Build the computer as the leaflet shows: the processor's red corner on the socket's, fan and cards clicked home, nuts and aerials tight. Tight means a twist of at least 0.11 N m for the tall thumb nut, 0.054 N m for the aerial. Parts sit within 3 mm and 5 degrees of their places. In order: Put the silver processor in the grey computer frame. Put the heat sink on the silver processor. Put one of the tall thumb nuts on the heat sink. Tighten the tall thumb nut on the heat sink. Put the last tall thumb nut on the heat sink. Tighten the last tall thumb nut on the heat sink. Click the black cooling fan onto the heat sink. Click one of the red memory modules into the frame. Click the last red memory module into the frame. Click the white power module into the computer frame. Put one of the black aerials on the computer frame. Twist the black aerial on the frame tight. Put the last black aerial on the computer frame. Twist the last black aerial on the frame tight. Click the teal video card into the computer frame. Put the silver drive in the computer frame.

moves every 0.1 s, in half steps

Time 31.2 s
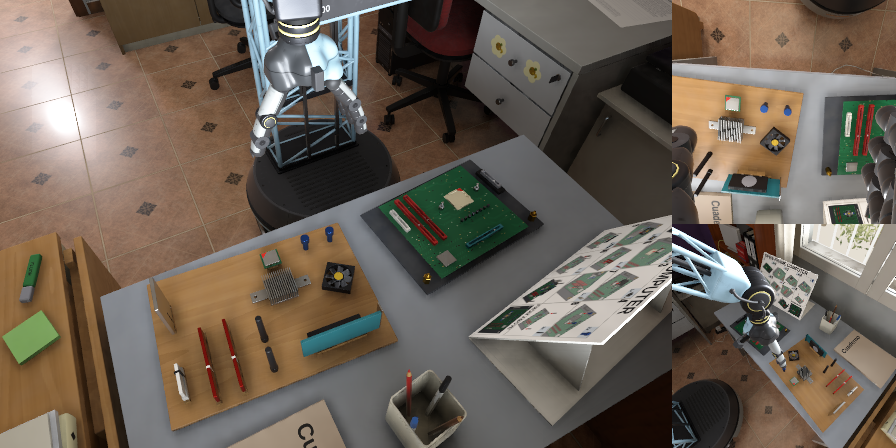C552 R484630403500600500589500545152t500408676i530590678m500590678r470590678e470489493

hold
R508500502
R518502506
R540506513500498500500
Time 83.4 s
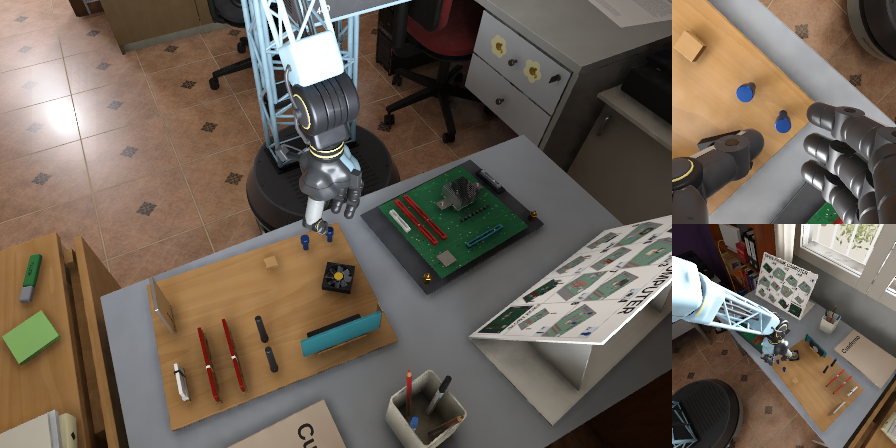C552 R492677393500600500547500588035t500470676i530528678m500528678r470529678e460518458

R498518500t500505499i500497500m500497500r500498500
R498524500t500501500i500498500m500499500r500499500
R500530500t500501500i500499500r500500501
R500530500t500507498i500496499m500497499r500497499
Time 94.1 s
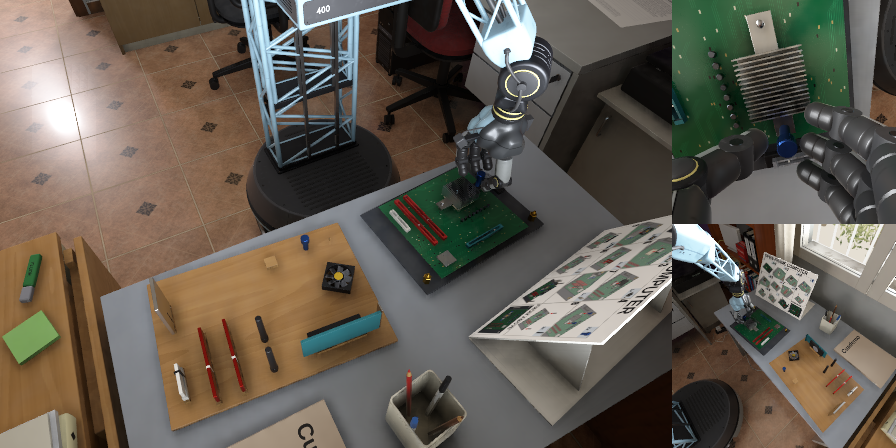C552 R577681425499600506469494595028t500473676i530526678m500525679r470524678e505526449

R498496504490478498500
R498496504490470498500i500498500
R500498504494466498500
R500498500498464500500
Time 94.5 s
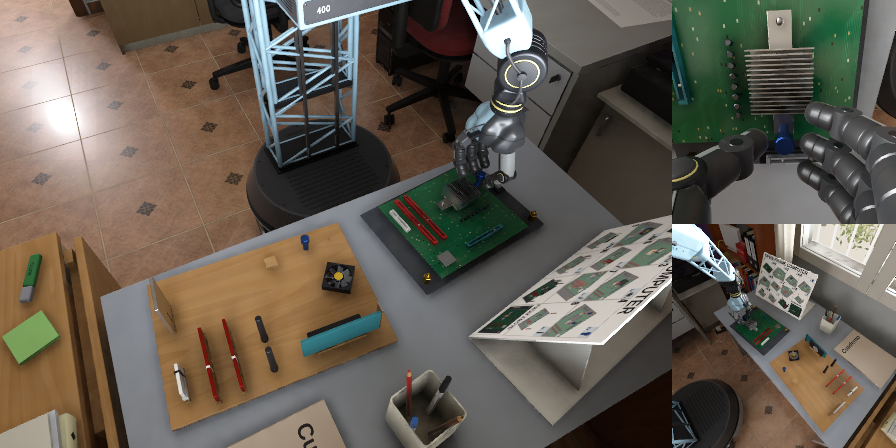C552 R577680425500600500452500588028t500473676i530527679m500525679r470525678e505524451

R498500498500466500500i500496499
R500502500500470500500
R500502498500478500500i500492498
R500502496498486498500i500490497
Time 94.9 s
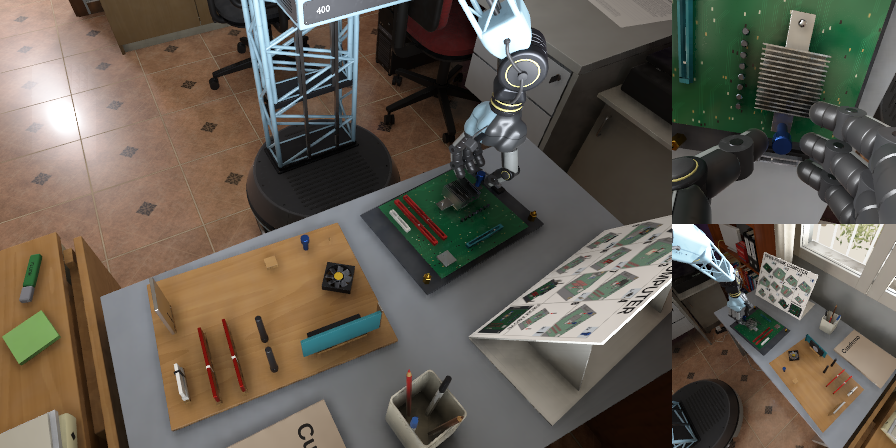C552 R576680426499600500436499577028t500473676i530531680m500525679r470525678e503525449

R500502496498494498500i500488497
R500502496i500486496
Ri500485496
Ri500484496
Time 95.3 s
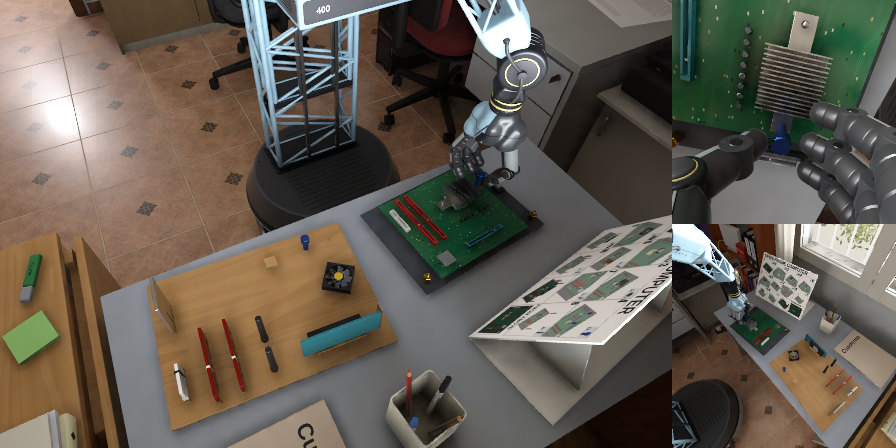C552 R576680426500600500434500575028t500473676i530532679m500525679r470525678e503525449

R502500494500502498500t500504499i500494498m500495499r500497500
R504498494500506498500t500506500i500496499m500494500r500494501
R504496496500510500500i500497499m500494500r500491500
R502498498498510500500t500505500i500497499m500495500r500495500
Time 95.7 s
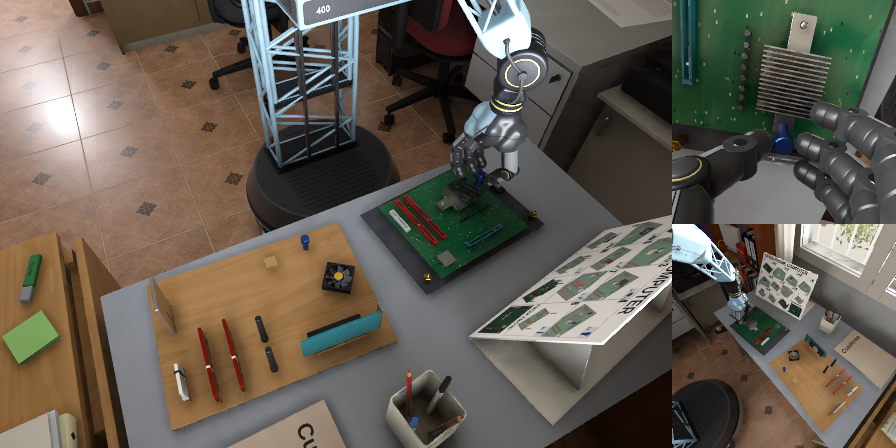C552 R576680425500600500437499578019t500478676i530532679m500520678r470519678e503525450

R502498500498508500500t500505500m500495500r500495500
Rt500501499i500497499m500498499r500499499
R500500500t500503498i500496499m500497498r500498499
Rt500507497i500494498m500495497r500497498
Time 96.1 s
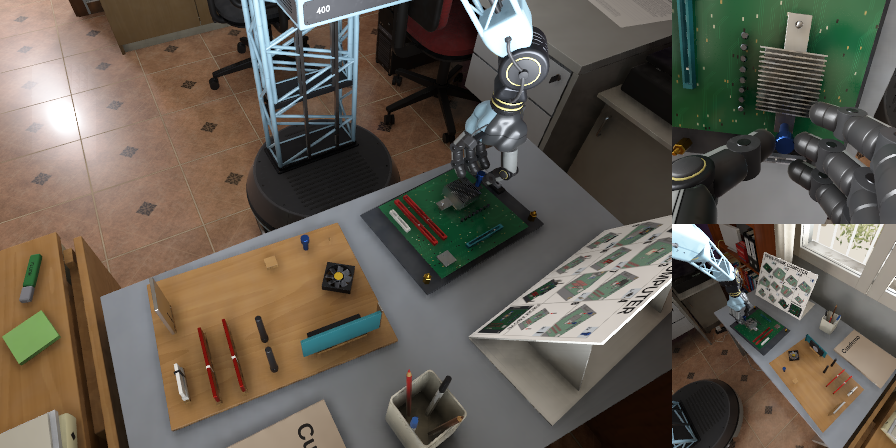C552 R576680425499600500440500580015t500480676i530531679m500519679r470515678e504524450

Rt500508497i500493498m500494498
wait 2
Rr500499500
R500502500500500498500
R500502500500508498500m500494498
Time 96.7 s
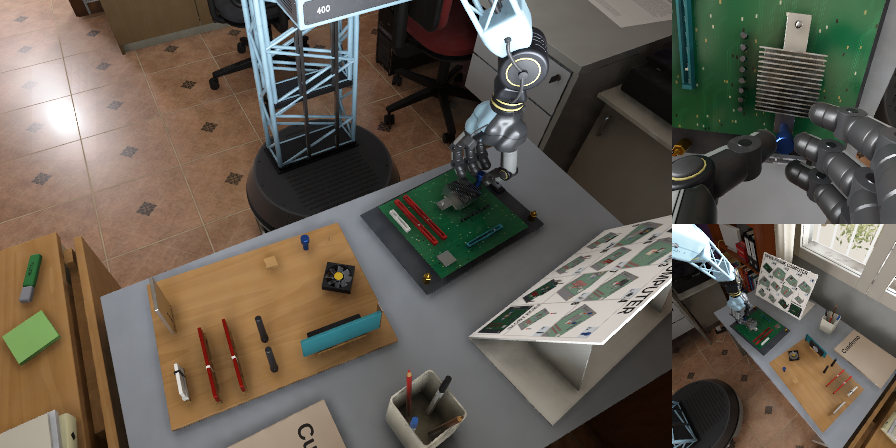C552 R576680425500600500441500581013t500481675i530530678m500518678r470512676e504524450

R500502500500522498500
R500502500500540500500
R500500502500558500500
R500500502500570500500
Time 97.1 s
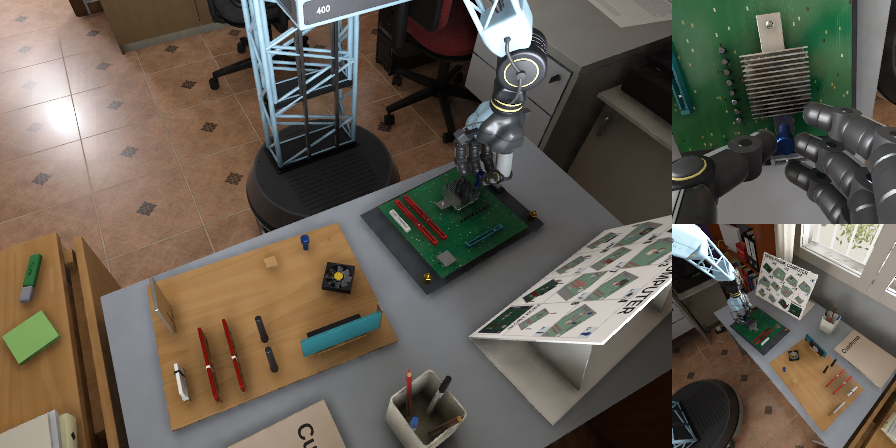C552 R577680425500600500469500595013t500482675i530525677m500518678r470512676e507522452

R502500502500576500500
R502500502500578500500t500507498i500499500m500493498r500499500
R502500502500576500500
R500500502500576500500i500499500
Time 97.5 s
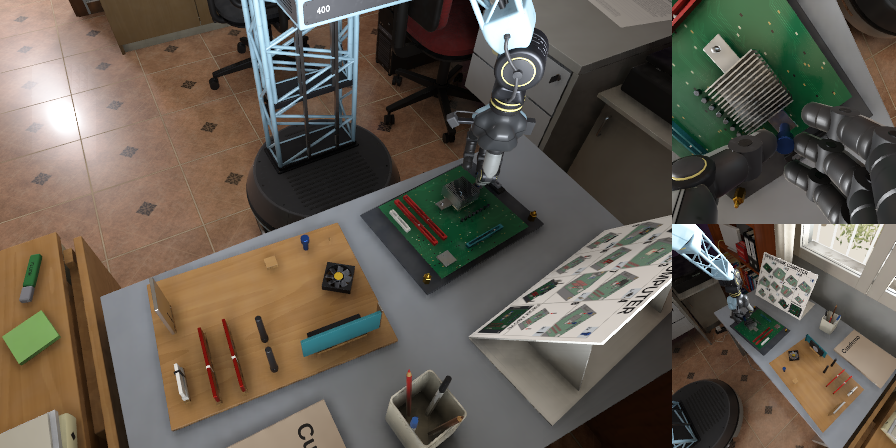C552 R576680425500600500523500597013t500482675i530523677m500518678r470512676e514519457

R502500500500576500500i500499500
R502500500500578500500
R502500500500578500500r500499500
R502500500500578500500m500492498
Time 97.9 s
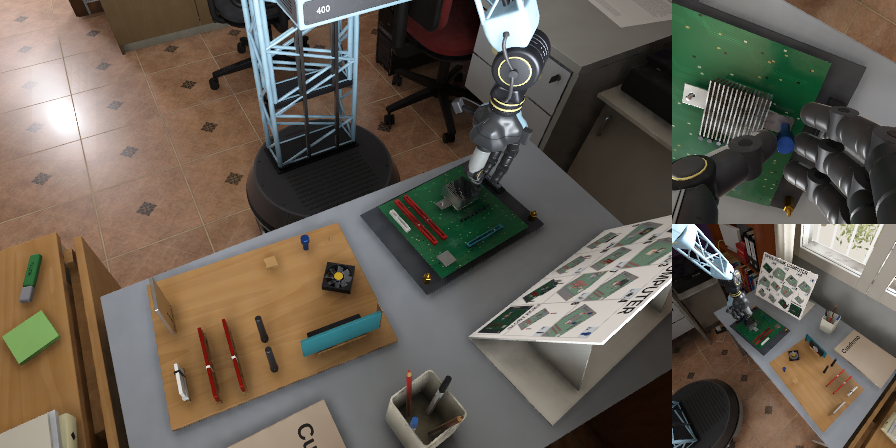C552 R576680425500600500571500570013t500482675i530523677m500518678r470511676e521516461

R502500500500576500500
R502500500500576500500t500508497i500499500
R502500500500576500500
R502500500500578500500
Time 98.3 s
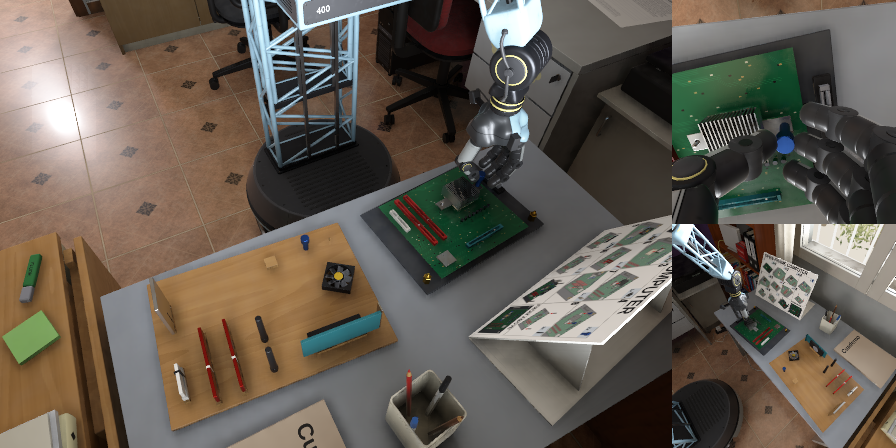C552 R576680425500600500597500523013t500482675i530522677m500518679r470511676e527514466

R502500500500578500500
R502500500500578502500
R502500500500576502500
R502500500500576500500
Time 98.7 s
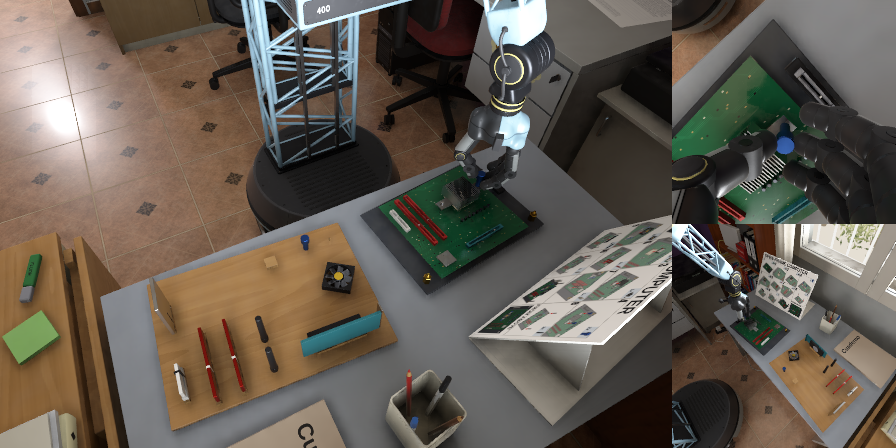C552 R576680425500600500595500469013t500482675i530522677m500518679r470511676e534513471

R502500500500576500500
R502502500500574500500
R502502498500568500500
R502500498498552500500
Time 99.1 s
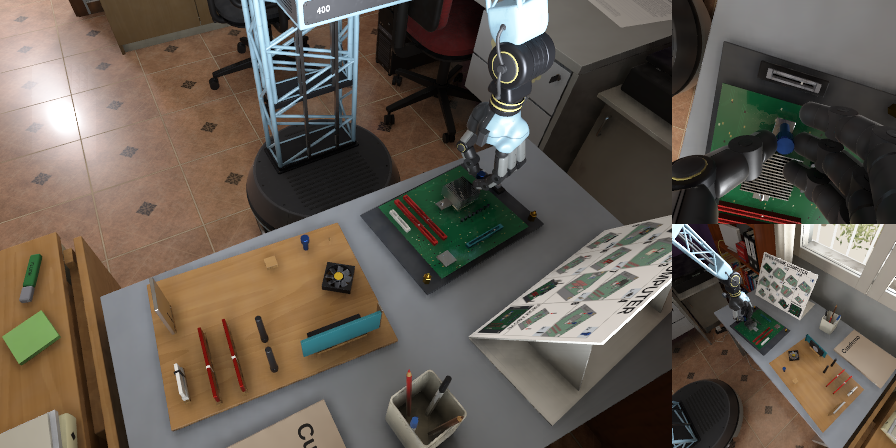C552 R576680425500600500568500427013t500482675i530522677m500518679r470511676e540513475

R500500498498534500500
R500500498500516500500
hold
hold
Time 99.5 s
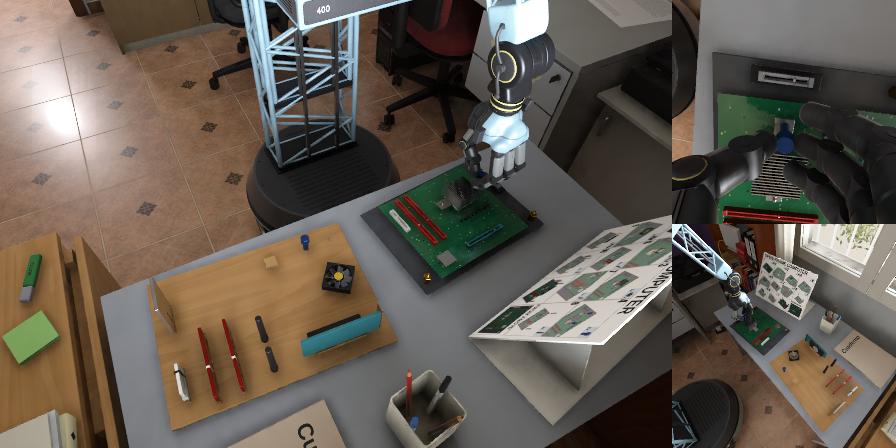C552 R576680425500600500560500420013t500482675i530522677m500518679r470511676e542513476

hold
R502500498500508500500
R502500498500520500500
R502500498500540500500
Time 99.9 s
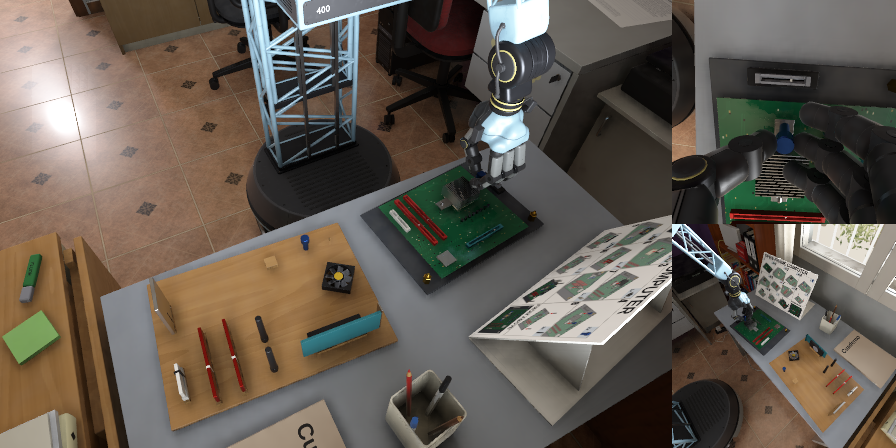C552 R576680425500600500554500416013t500482675i530522677m500518679r470511676e542513477

R502500498500556500500
R502500498500568500500
R500500498500572502500
R500500498500574502500
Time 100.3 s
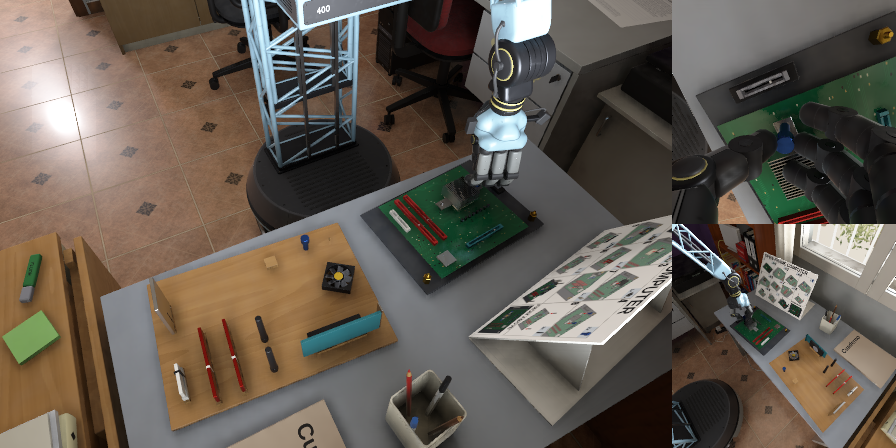C552 R576680426500600500506500400013t500482675i530522677m500518679r470511676e548513481

R500500498500576500500m500492497
R500500498500576500500
R500500498500574500500
R500500498500574500500
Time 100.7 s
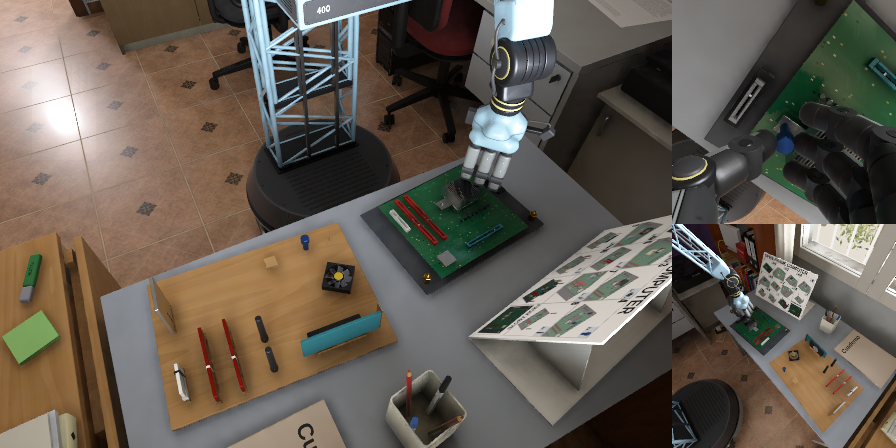C552 R577680425500600500460500408013t500482675i530522677m500518679r470511676e554514485

R498500498500576500500
R500500498500576502500
R500500498500576502500
R500500498498574500500
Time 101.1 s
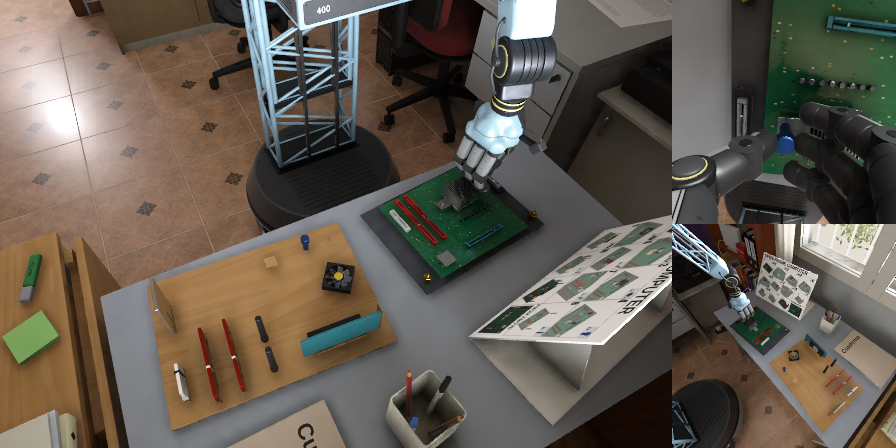C552 R577680425500600500415500448013t500482675i530522677m500518679r470511676e561516490

R498500498498574500500
R498500500500574500500t500507498m500491497
R498500500500576500500
R498500500500576500500
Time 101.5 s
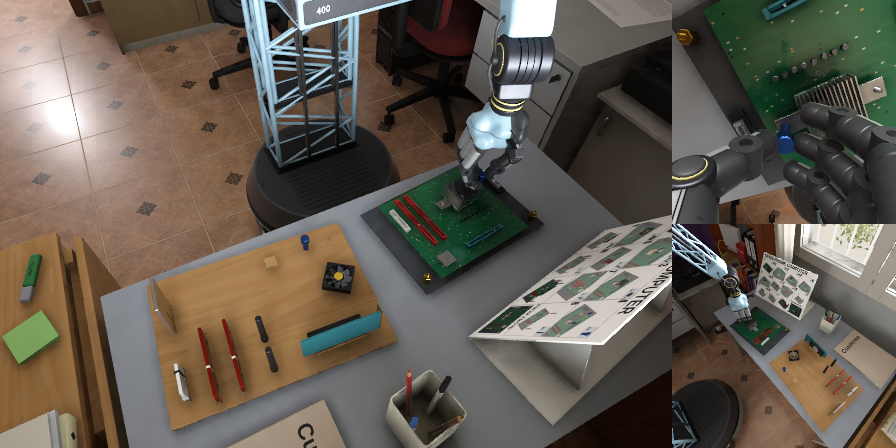C552 R577680425500600500400500491013t500482675i530522677m500518679r470511676e567519495

R498500500500576500500r500499500
R498500500500574500500
R498500500500574502500
R500500502500570502500e539524529
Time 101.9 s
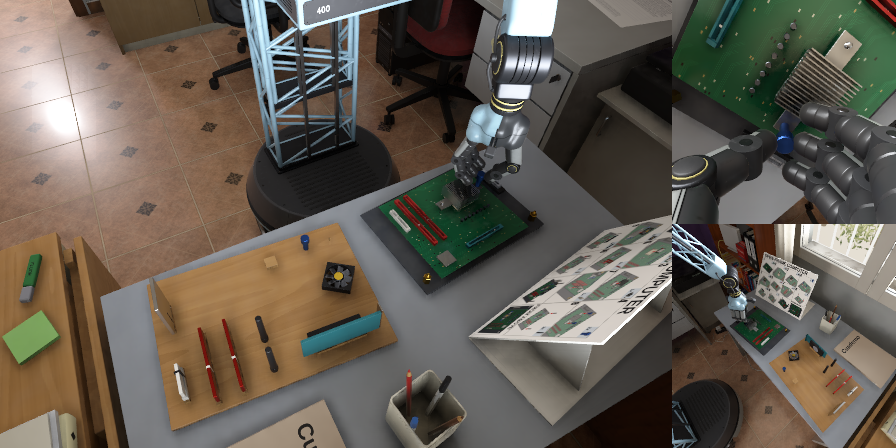C552 R577680425500600500410500544013t500482676i530522677m500518679r470510676e574522500

R500500502500566500500
R500500502500550500500
R500500500500532500500
R500500500500514500500
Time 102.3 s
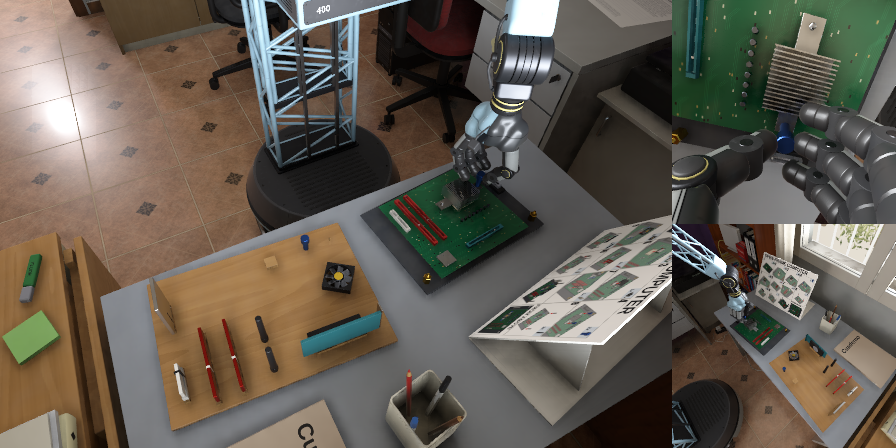C552 R577680425500600500433500574013t500482676i530522677m500518679r470510676e579526504

hold
hold
R500498502t500504499m500495499
R500496502t500499500m500499500
Ri500501500m500501500r500501500
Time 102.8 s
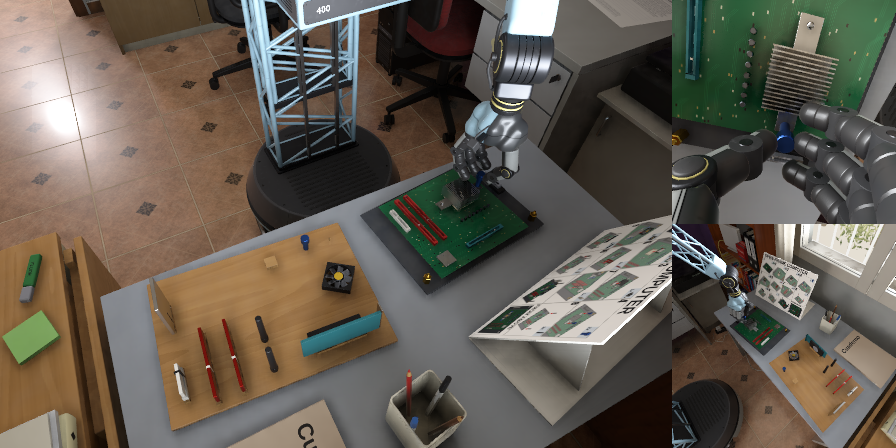C552 R577680425500600500433500574013t500482676i530522677m500519679r470510676e579525504

R500498500500498500500
R498498500500486500500t500500499i500502500m500501499r500502500
R498498500500470500500t500499500i500502500m500501500r500502500
R498498500500442500500t500496500i500504500m500504500r500505500
